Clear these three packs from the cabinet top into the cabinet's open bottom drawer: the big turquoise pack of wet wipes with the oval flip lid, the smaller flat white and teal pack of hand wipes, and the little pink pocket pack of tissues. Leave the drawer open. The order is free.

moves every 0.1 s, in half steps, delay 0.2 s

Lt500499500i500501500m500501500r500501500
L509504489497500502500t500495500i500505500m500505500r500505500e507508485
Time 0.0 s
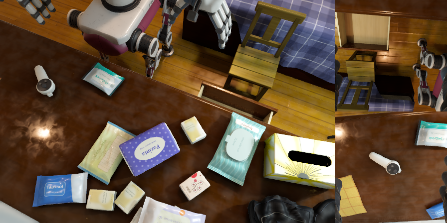C567 R407612375500600500591500458126t500425645i523574647m500574647r477574647e356530431 L522619360500600500409500542126t500576645i523426647m500426647r477426647e454529387

L524512471492500503500e517524461
L542522448487500506500t500495500i500505500m500505500r500505500e533536440
L555532432480502509500t500496500i500504500m500504500r500504500e549548427
L562536425474502508500t500498501i500501500m500501500r500501500e559558424
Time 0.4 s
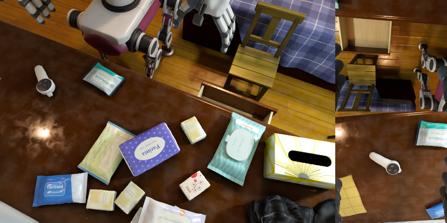C567 R407611375500600500591500458126t500425645i523574647m500574647r477574647e356530431 L525620356498600496409500542123t500571645i523431647m500431647r477431647e455531384

L564538421471502508500t500489503i500506502m500506502r500506502e564564428
Re500500500 L564538421471502508500t500499500i500501500m500501500r500501500e567564438
L565538422471502508500t500491502i500505501m500505501r500505501e577546456
L562540422471502508500t500504498i500497499m500497499r500497499e590524476
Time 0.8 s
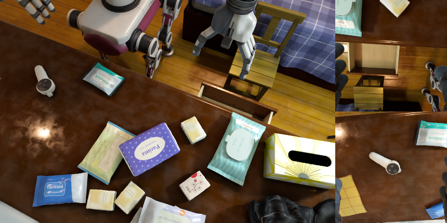C567 R407611375500600500591500458126t500425645i523574647m500574647r477574647e355530431 L538628339491597479410501543113t500566647i523435648m500435648r477435648e468543368

L562540422471502508500t500497500i500501500m500501500r500501500e592520484
L555536429473500507500t500504498i500497499m500497499r500497499e584526487
L545530442478500503500i500499499m500499499r500499499
L532520455482500503500
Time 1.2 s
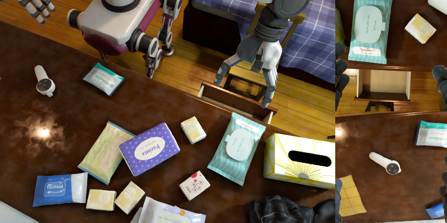C567 R407611375500600500591500458126t500425645i523574647m500574647r477574647e356530431 L552636322485591461411504545111t500564646i523435647m500435647r477435647e486551361

L524516468487500502500
L513512481491500501500
Lt500501500
L500498497
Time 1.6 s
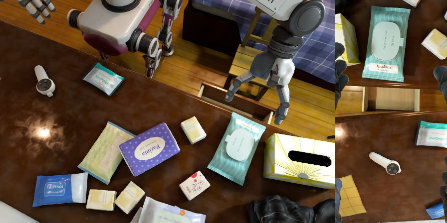C567 R407612375500600500591500458126t500425645i523574647m500574647r477574647e356530431 L558641314483586452411507544115t500567645i523434647m500434647r477434647e498556360

hold
hold
R499510498502500499500e495510493 L500510500502500499500e512486511
R498528497e481534479 L500528500503500498500e537470525
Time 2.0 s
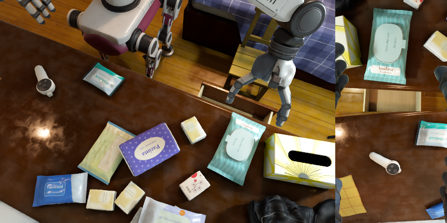C567 R407611375500600500591500458126t500425645i523574647m500574647r477574647e356530431 L559641313483585451411507544116t500568645i523434646m500434646r477434646e499556360

R499546496503500498500e461562462 L500544500e548476530
R499552498e452576456 L499550498e526510506
R500544500e454576459 L497542500e491542477
R500530503497500502500e460568464 L500530503e472554464
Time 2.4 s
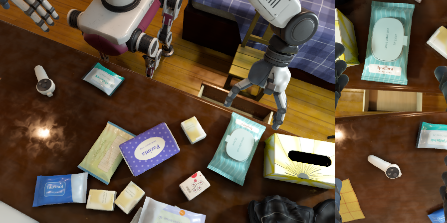C567 R407619375501600502591500458126t500425645i523574647m500574647r477574647e351537427 L559648313484586452411508544116t500568645i523434646m500434646r477434646e506552364

R501512502e475546478 L500514500497500502500e479540473
R503498505497500502500e491518491 L500500500
Re500500500
hold
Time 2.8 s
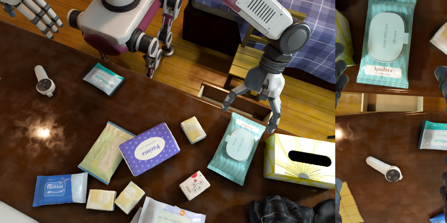C567 R407624375500600500591500458126t500425645i523574647m500574647r477574647e343551419 L558654313483586451411508544116t500568645i523434646m500434646r477434646e503561358

hold
hold
R500500500 L496526488e489532478
L493552476e480566458
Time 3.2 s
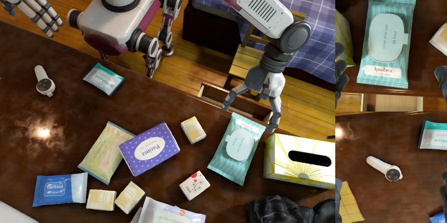C567 R407624375500600500591500458126t500425645i523574647m500574647r477574647e343551420 L558653313483586451411507544116t500568645i523434646m500434646r477434646e503561358

L489578466500502500500e477592450
L489584464e486592459
L495574472e500568476
L497558478
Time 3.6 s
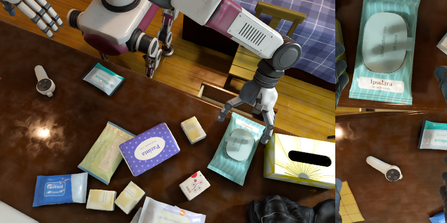C567 R407624375500600500591500458126t500425645i523574647m500574647r477574647e343551420 L557665307482586452411507545116t500568645i523434646m500434646r477434646e499573351

L498540484
L500524490r500502501
L499512496
L499504498
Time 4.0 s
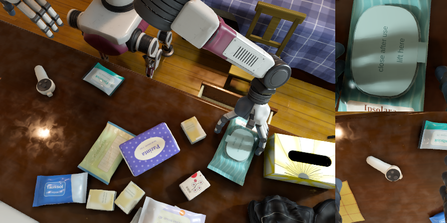C567 R407624375500600500591500458126t500425645i523574647m500574647r477574647e343551420 L556676303482585451411507545116t500568645i523434646m500434646r477433646e500584348

hold
Lm500501501
Lt500496500i500505500m500505501r500504500
Lt500488500i500512500m500513500r500512500
Li500512500m500512500r500512500
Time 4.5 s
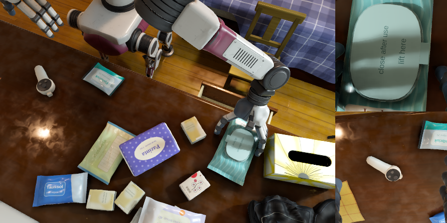C567 R407624375500600500591500458126t500425645i523574647m500574647r477574647e343551420 L556677303482585451411508545117t500568645i523434646m500433646r477434647e501585348

Lt500491500i500512500m500512500r500512500
Lt500494500i500513500m500512500r500512500
Lt500498500i500513500m500513500r500513500
Lt500506500i500506501m500513501r500513501
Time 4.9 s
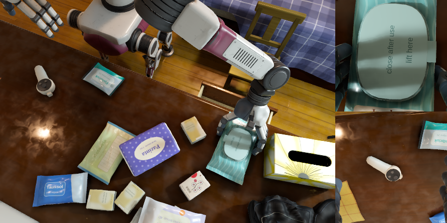C567 R407624375500600500591500458126t500425645i523574647m500574647r477574647e343551420 L556677303483585451411508545098t500559645i523444646m500443646r477444646e501585347

Lt500496501m500503501r500503501
Lt500484502i500508501m500507501r500507501
Lt500473501i500512500m500511500r500510500
Lt500473501i500513500m500513500r500512500
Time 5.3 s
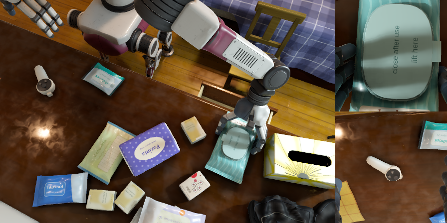C567 R407624375500600500591500458126t500425645i523574647m500574647r477574647e343551420 L556677303483585451411508545098t500564645i523449647m500448647r477451647e501585347

Lt500476500i500513500
L500492500t500478500i500514500m500513500r500513500
L501476502t500479500
L503450508497502500500t500479499i500514499r500513499
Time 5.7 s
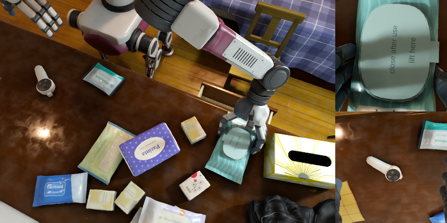C567 R407624375500600500591500458126t500425645i523574647m500574647r477574647e343551420 L556677303483585451411508545088t500555645i523449647m500450647r477451647e501585347

L504426519496506498500t500478499i500515499m500513499e485458510
L510416539495510496500e483468507
L518420561493516493500t500479499i500515499m500513499r500512499e476488500
L523434582492520489500t500479499i500515499m500513499r500513499e489500498
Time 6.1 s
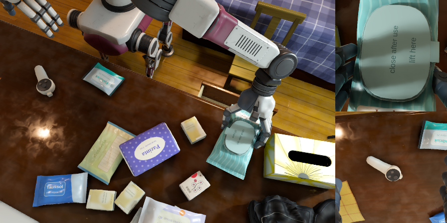C567 R407624375500600500591500458126t500425645i523574647m500574647r477574647e343551420 L557665306483585450412510547084t500553645i523451647m500452647r477454646e499579349

L527452594492522486500t500479499i500516499r500513500e506500501
L530470601494522485500t500478499m500513499e516512498
L531482603497522485500e523518498
L531492603502520482500i500516499m500513500e530518501
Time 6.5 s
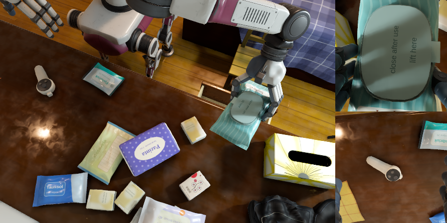C567 R407624375500600500591500458126t500425645i523574647m500574647r477574647e343551420 L562653323484584448422521558082t500552645i523452647m500453646r477456646e496578349

L533502606506520481500t500478499r500512499
L530516601512520479500m500513499
L527534594517518479500m500513499
L525552580519518479500t500477499i500516499m500513499e524544496
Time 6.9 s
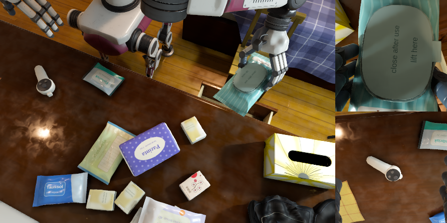C567 R407624375500600500591500458126t500425645i523574647m500574647r477574647e343551420 L569652346488587452435530570080t500552645i523453647m500454647r477457646e502581349

L520570564521520481500e517550493
L513586547519520482500m500513499r500511499e511540495
L507596531517518483500
L505600518517518483500
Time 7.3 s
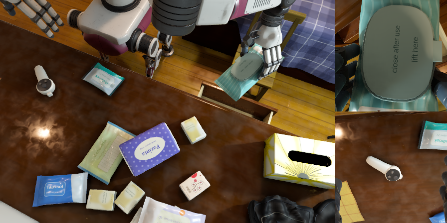C567 R407624375500600500591500458126t500425645i523574647m500574647r477574647e343551420 L574666362496594466451528582080t500552645i523454647m500455646r477458646e506589348

L503606508517518486500
L500608503514516488500e495562493
L497606500512516489500r500511499e495566496
L497606495512516489500e494564499
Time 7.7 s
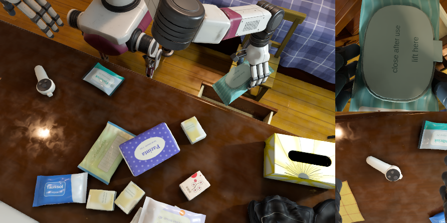C567 R407624375500600500591500458126t500425645i523574647m500574647r477574647e343551420 L575689365503597477466523591079t500552645i523454647m500455646r477458646e507599347

L497606492510516490500e494564502
L496606491509516491500m500513499
L493606490509518491500
L493606490507518493500
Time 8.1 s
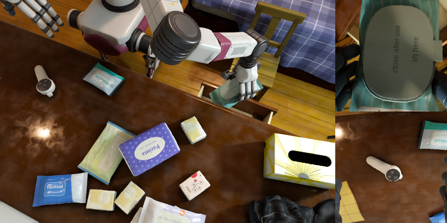C567 R407624375500600500591500458126t500425645i523574647m500574647r477574647e343551420 L574713364508598484479517596079t500552645i523454647m500455646r477459646e506613347

L495606489507516493500i500516498
L495606489505516494500e496580522
L493606490503518493500
L493606493503518493500t500477498
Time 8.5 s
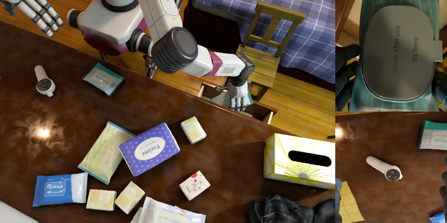C567 R407624375500600500591500458126t500425645i523574647m500574647r477574647e343551420 L573737362512599489492512599079t500552645i523454647m500455646r477459646e506629350

L491604491501518494500
L489604491501518494500
L487606492500520493500t500477498m500513499r500511499
L480606492497520492500
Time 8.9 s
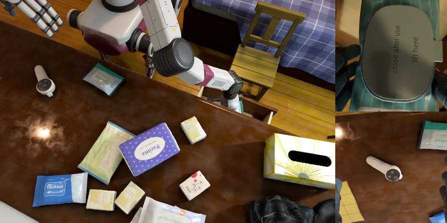C567 R407624375500600500591500458126t500425645i523574647m500574647r477574647e343551420 L572760360514598489506510599078t500551645i523455647m500456646r477459646e506646357

L475604493497520492500
L464600494498522490500
L454596493498524487500m500514499
L445584495498522487500
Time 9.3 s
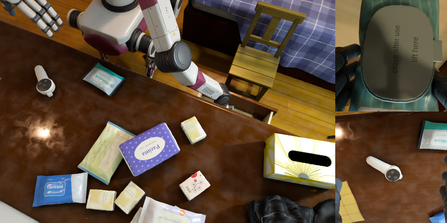C567 R407624375500600500591500458126t500425645i523574647m500574647r477574647e343551420 L567784359518597486521510597077t500551644i523455647m500456646r477459646e506664370

L441570495498518487500
L443552496498516487500
L451536496499514488500
L461524496500510493500
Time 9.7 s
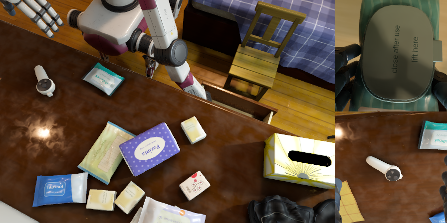C567 R407624375500600500591500458126t500425645i523574647m500574647r477574647e343551420 L556801358526595482536508593077t500551644i523455647m500456646r477459646e504677385

L471514496499506496500e501514526
L484508499e504510519
L492502499499502498500e503504508
Le501502502
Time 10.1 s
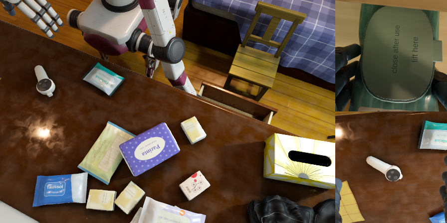C567 R407624375500600500591500458126t500425645i523574647m500574647r477574647e343551420 L548806357530593480543505590077t500550644i523455647m500456646r477459646e503681392

L500498497
L500500500501500502500
hold
hold
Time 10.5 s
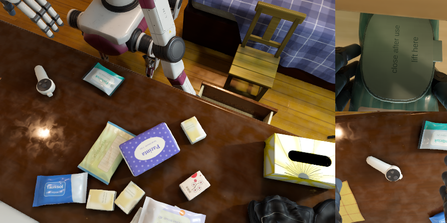C567 R407624375500600500591500458126t500425645i523574647m500574647r477574647e343551420 L547806357530593480543506590077t500550644i523455647m500456646r477459646e503681394

hold
hold
hold
hold
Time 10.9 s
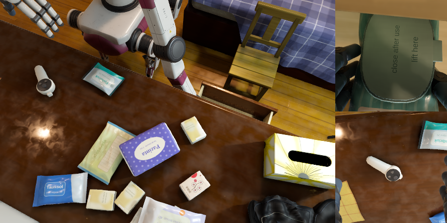C567 R407624375500600500591500458126t500425645i523574647m500574647r477574647e343551420 L547806357530593480543506590077t500550644i523455647m500456646r477459646e503681394

L502500499t500478499
Lt500486501i500508500m500506501r500504501
Lt500502502i500493501m500492502r500489502
Lt500512501i500484500m500483501r500480501
Lt500512500i500484499m500483499r500480499
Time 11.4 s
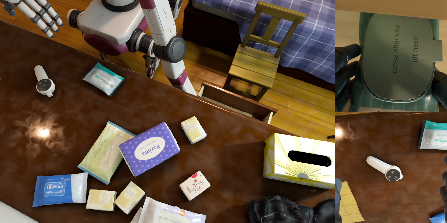C567 R407624375500600500591500458126t500425645i523574647m500574647r477574647e343551420 L548806357530593480543505590080t500552645i523454647m500454647r477458647e503681394

Lt500513499i500487498m500487498r500483498
Lt500507499i500495499m500495499r500493499
Lt500502500r500499500
Lm500501500
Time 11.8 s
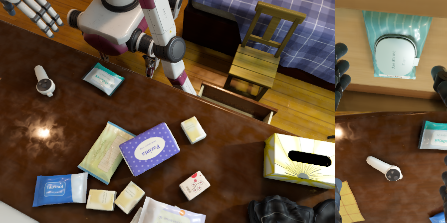C567 R407624375500600500591500458126t500425645i523574647m500574647r477574647e343551420 L548806357530593480543505590110t500564645i523437647m500436647r477436647e503681394

Lr500502500
hold
hold
R487500502503500498500e477520494 L521494509504496502500t500497500i500504500m500503500r500503500
R473502504505500497500e457536491 L547484521509490506500t500496501i500503501m500503501
